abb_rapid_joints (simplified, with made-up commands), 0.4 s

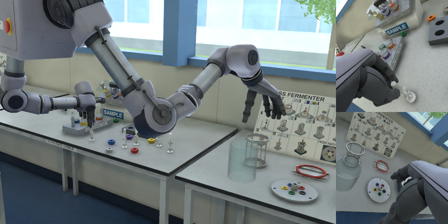R joints 18 28 105 24 -85 11, 551 -419 1104, 0 0 -100, 100 -9 0, 96, tips 15 -12 123, 26 105 124, 5 106 125, -16 106 122, -40 102 103. L joints -14 9 99 -30 -67 71, 370 417 888, 4 6 -100, -50 -86 -7, 7, tips 15 -33 124, 21 -58 126, 5 -53 125, -11 -40 66, -27 -38 59. Torso joints 609. Base. Camera -370 -1117 1425, 60 76 -27, 79 -61 3
T_ROB_R: MoveAbsJ [18.4,28.5,104.8,24.1,-85.0,11.3], v10, fine, tool0;
T_ROB_R: g_MoveTo 96.0;
T_ROB_R: Set_thumb [15.0,-12.1,123.1];
T_ROB_R: Set_index [25.9,105.5,124.4];
T_ROB_R: Set_middle [5.0,106.3,125.3];
T_ROB_R: Set_ring [-16.1,106.2,121.7];
T_ROB_R: Set_little [-39.7,102.1,103.2];
T_ROB_L: MoveAbsJ [-13.8,8.7,98.6,-30.3,-67.3,71.3], v10, fine, tool0;
T_ROB_L: g_MoveTo 6.9;
T_ROB_L: Set_thumb [14.6,-33.5,124.2];
T_ROB_L: Set_index [21.4,-58.1,125.8];
T_ROB_L: Set_middle [5.0,-52.7,125.2];
T_ROB_L: Set_ring [-11.3,-40.1,66.4];
T_ROB_L: Set_little [-27.1,-37.8,59.1];
Set_torso [608.9];
Set_base [0.0,0.0,0.0];

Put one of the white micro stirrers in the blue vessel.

T_ROB_R: Set_thumb [15.0,-11.9,123.1];
T_ROB_R: Set_index [25.9,105.4,124.4];
T_ROB_R: Set_middle [5.0,106.2,125.3];
T_ROB_R: Set_ring [-16.1,106.2,121.8];
T_ROB_R: Set_little [-39.7,102.0,103.2];
T_ROB_L: MoveAbsJ [-14.1,9.4,104.0,-28.7,-72.0,68.7], v80, fine, tool0;
T_ROB_L: g_MoveTo 0.2;
T_ROB_L: Set_thumb [16.6,-47.4,120.4];
T_ROB_L: Set_index [20.3,-49.4,123.0];
T_ROB_L: Set_middle [5.0,-48.7,122.8];
T_ROB_L: Set_ring [-11.3,-40.1,63.4];
T_ROB_L: Set_little [-27.1,-37.8,56.1];
Set_base [0.2,0.3,0.0];
